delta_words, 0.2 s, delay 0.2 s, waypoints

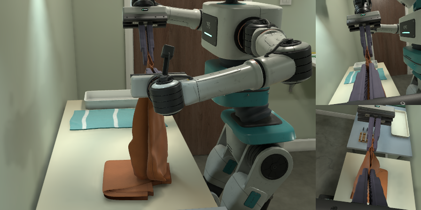R -27 226 1129, 9 78 -62, -99 1 -13, 5. L -16 243 1036, -13 4 99, 99 -1 14, 5. Base. Camera 1344, 0 30 95, 100 0 0

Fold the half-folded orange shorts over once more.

R left 30 down 16 near 4 tipaway 1 tipleft 1 close 3 L left 29 down 13 near 4 tipnear 3 ccw 1 tipright 4 close 5 B500500500
